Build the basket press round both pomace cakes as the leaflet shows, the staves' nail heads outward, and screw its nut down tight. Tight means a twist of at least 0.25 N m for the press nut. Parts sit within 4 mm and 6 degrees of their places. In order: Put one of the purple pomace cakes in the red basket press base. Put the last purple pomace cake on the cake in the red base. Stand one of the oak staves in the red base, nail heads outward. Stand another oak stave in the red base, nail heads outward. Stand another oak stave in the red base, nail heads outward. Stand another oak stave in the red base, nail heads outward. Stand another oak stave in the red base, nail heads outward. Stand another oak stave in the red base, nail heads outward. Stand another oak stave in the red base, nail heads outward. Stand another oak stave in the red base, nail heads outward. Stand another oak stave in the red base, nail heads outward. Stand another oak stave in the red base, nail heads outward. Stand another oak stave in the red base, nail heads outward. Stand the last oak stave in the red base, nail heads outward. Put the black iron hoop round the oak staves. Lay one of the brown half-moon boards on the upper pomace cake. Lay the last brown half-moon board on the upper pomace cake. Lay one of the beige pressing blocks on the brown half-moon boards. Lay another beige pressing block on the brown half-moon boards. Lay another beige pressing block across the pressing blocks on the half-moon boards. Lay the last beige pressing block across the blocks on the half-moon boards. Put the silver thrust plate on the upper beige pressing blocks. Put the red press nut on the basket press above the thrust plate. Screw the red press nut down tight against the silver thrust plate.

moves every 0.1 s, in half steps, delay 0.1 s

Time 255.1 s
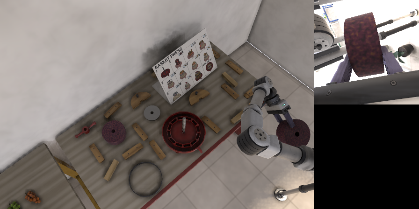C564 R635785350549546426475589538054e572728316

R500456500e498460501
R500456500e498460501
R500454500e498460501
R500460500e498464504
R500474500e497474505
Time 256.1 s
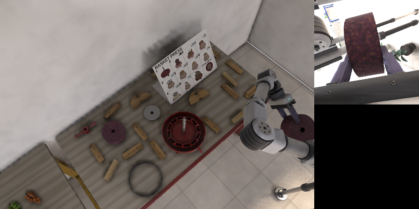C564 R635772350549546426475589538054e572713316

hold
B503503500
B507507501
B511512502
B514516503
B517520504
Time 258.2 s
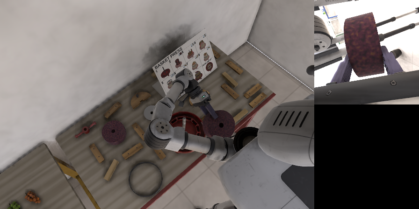C564 R540772358555546430472589536054e479713319

B535540507
B533538506
B531535506
B529532506
B526529505
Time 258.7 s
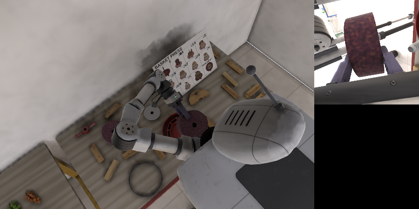C564 R513772359557546431471589536054e456713318

B523526504
B520522504
B517518503
B513514503
B509510502
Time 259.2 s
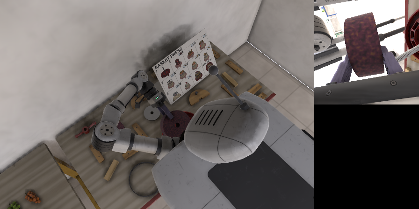C564 R494772359558546432470589535054e435713318

B505506501
hold
hold
R505498503493496495500
R510500510488490489500
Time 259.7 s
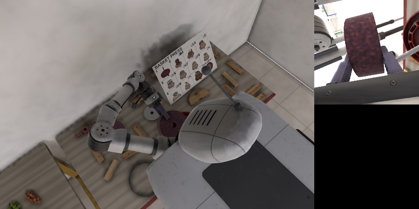C564 R492772359559545433471589534054e433714318

R520506522482482481500
R532512530476476476500
R543516540473470470500
R548518546474468467500
R538518541478472469500
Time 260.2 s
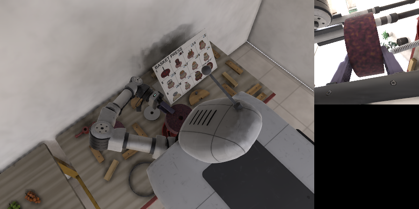C564 R501776369581516443487599509054e429728323

R528520531481476474500
R514522517489486483500
R505520506495494491500
R503514500
R502506499
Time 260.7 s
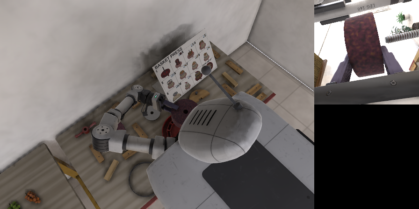C564 R505782373588501453499600500054e427739325

hold
R500498500
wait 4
R499496498
hold
hold
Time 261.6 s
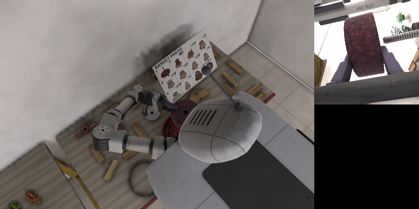C564 R505783373588501453499600500054e427739325

hold
R499498498499500496500
R497502497
R496512495498500494500
R498520494
R499522496
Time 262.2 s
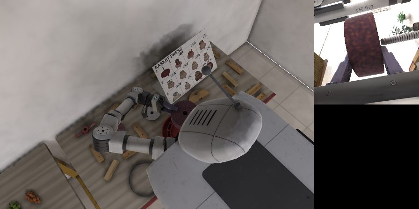C564 R504786372588500453500600500054e427742325

R500524497
R499532498
R500540500500500497500
R500560500500500500500e502542509
R500578500500500500500e504554515
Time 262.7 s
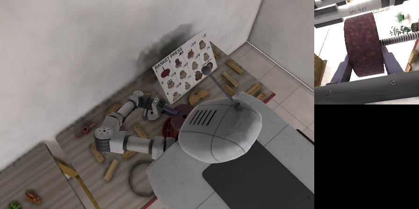C564 R504795372588500453500600500054e427747326

R500588500500500500500e507558518
R501588502500500500500e508558517
R501582502500500500500e510552515
R502574499500500500500e511550514
R502558499
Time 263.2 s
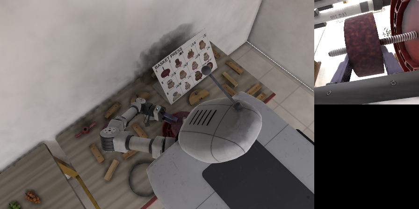C564 R504821372588504453497600502054e430764332

R502544499499500498500
R502528499
R502514499
R502504499500500497500
hold
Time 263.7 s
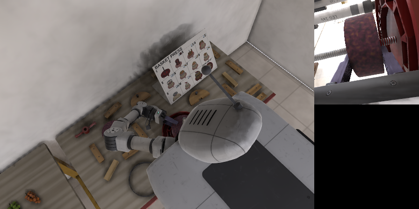C564 R504829372588504453496600502054e431768333

hold
hold
R500498500500500500518
hold
R502496499
hold
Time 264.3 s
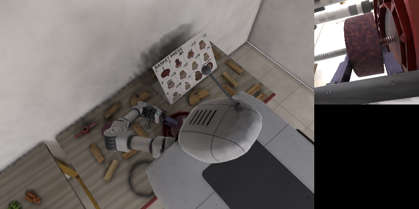C564 R504829372588506453495600503065e431768333

hold
hold
R497498503
R489498506
R480498511
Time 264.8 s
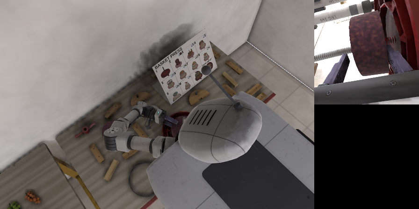C564 R504829373588505453496600503073e431768334

R470498517
R462498520
R456498522
R451490522501504504500
R450474515503512510500
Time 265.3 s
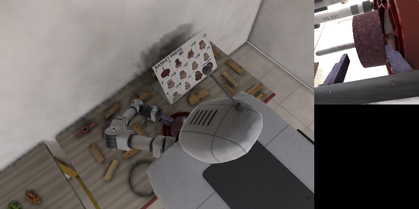C564 R497828376588504453496600502072e432768335

R453474502509524518500
R447486494517538527500
R441500491521546532500
R438506491522548534500
R433508490525550531500
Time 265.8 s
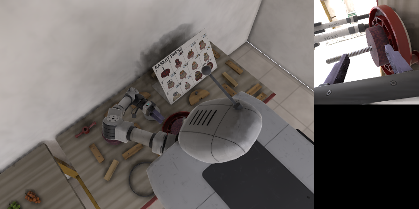C564 R481824377566530431477595520072e433751346

R426508491527550527500
R422510493530550525500e503454503
R418512494533550522500e498452488
R415512497535548518500
R415512500535548515500
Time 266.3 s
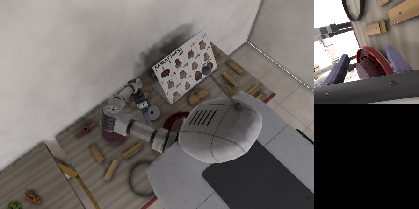C564 R460827374520562425474578557072e433737346

R414510502537550514500
R414508502539550510500
R418506504539550507500
R424508505538552503500e481486410
R428506507538552500500e480498393
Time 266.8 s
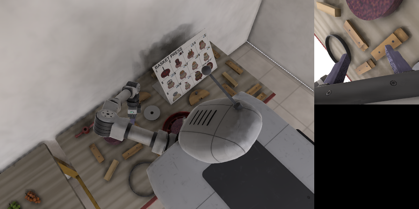C564 R439830374486584447499553585072e432727335

R433506506540552496500
R440504505541552493500
R448506506538552490500
R457508507534550488500
R468514505530544486500
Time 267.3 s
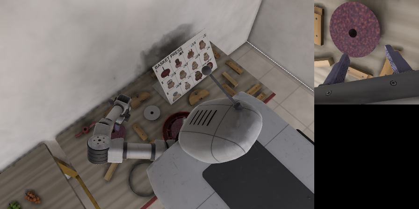C564 R422831376475597491545519587072e429726307

R477518503523534487500
R486520501514520491500
R496518501507510497500
R498514501
R500508500
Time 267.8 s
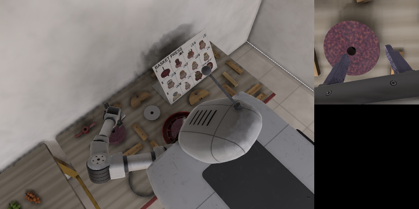C564 R416836377485598515568500573072e430732292

hold
hold
hold
R500504500500500500496
R500510503
R498520504
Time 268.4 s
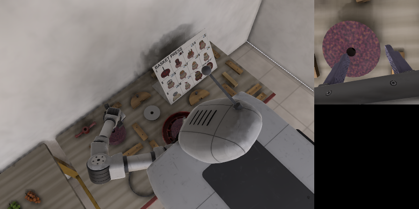C564 R416837377485598515568500573072e429733293

R498528504502500499506
R497524503
R498516501
R500508500
hold
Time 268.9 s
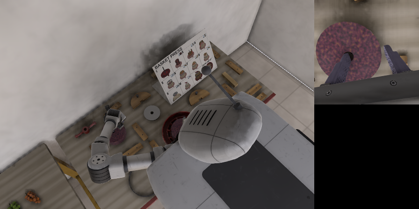C564 R415843378485598515568499573068e429737294

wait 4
R500502500
R500508500
R500512500498502501500
R500510497
R502506496
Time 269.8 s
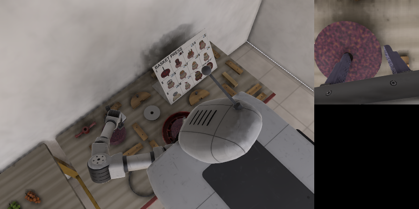C564 R415845377485598515569500573068e428738295

R502504496496498495500
R502504499491498489500
R500506500486500486500
R500508503483500483500
R500508503485500484500
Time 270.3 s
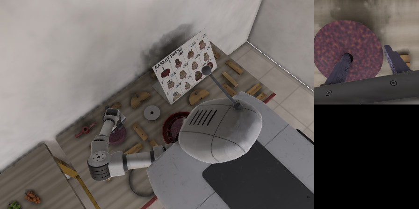C564 R415846377491599509568500573068e428738298

R498508501491500489500
R498510501495500494500
R498508501
hold
hold
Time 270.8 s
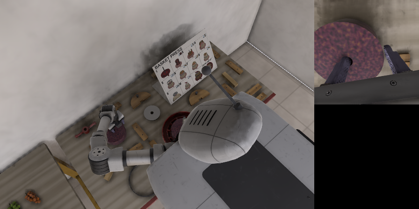C564 R415848377500600500568500573068e427741303

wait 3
R498502501
hold
hold
R500502500500502500460
R500504500500502500460
R501502502500500500460
R501500502502500499460
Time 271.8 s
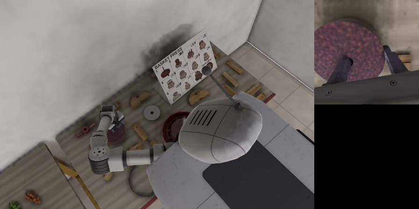C564 R415848377500600500568500573063e427742303

R501498502502500499460
R501496502502500499460
R500486500503500497500
R500476500508500494500
R496464495517500483500
R495456494529500472500
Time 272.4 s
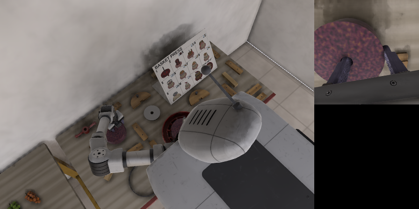C564 R415846378503600503568495573063e427741300

R490450490536500465500
R488450489542500463500
R488452489544498462500
R488458489543498460500
R487466487543500460500
